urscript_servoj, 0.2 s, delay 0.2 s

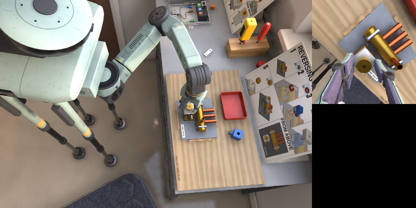R joints -63 105 62 122 62 104 50, 580 -14 104, 1 -1 -100, 90 -44 2, 42. Torso joints 555. Base. Camera 510 -438 1053, -7 39 -92, 98 17 0
servoj([-1.0937, 1.8321, 1.0792, 2.1235, 1.0861, 1.8144, 0.8720])
rq_move(166)
set_torso([0.555])
set_base([0.000, 0.000, 0.0000])

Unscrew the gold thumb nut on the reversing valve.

servoj([-1.0394, 1.7428, 1.0358, 2.1211, 1.1282, 1.9093, 1.3347])
